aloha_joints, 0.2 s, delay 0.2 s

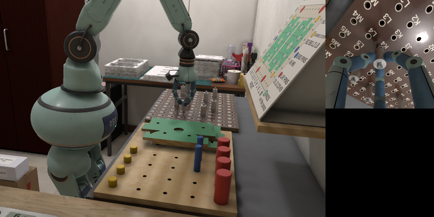R joints -14 22 125 -2 29 -93, 381 94 952, 0 0 -100, -31 95 0, 15, tips 0 -16 146, 14 8 146, -13 7 145. Torso joints 320. Base. Camera 500 -1054 1311, -17 93 -32, 98 19 3
[-0.240, 0.385, 2.185, -0.038, 0.501, -1.615, 0.11, 0.000, -0.016, 0.146, 0.014, 0.008, 0.146, -0.013, 0.007, 0.145, 0.320, 0.000, 0.000, 0.000]

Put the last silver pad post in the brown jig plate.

[-0.242, 0.393, 2.189, -0.037, 0.489, -1.613, 0.00, 0.000, 0.003, 0.135, -0.011, -0.008, 0.129, 0.011, -0.006, 0.128, 0.320, 0.000, 0.000, 0.000]
